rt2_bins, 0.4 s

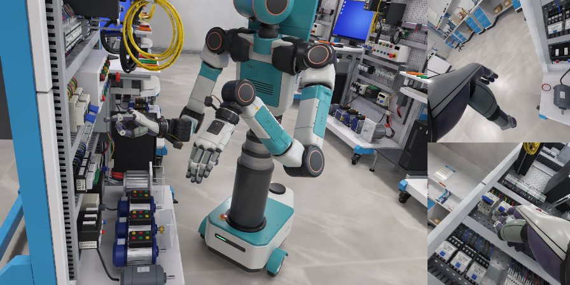R 605 -205 585, 79 -42 -44, 39 -21 90, 0, tips 33 78 94, 29 110 116, 5 29 74, -8 26 69, -19 28 64. L 563 92 576, 0 0 -100, -100 0 0, 93, tips 15 10 122, 21 -103 119, 4 -105 123, -13 -106 119, -28 -102 98. Camera 1235 520 1014, -78 -47 -41, -56 82 11

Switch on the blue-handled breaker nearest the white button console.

0 140 116 138 128 128 128 255 128 128 128 128 128 128 128 128 128 128 128 128 128 128 128 128 128 128 128 128 128 0 128 128 128 128 128 128 128 128 128 128 128 128 128 128 128
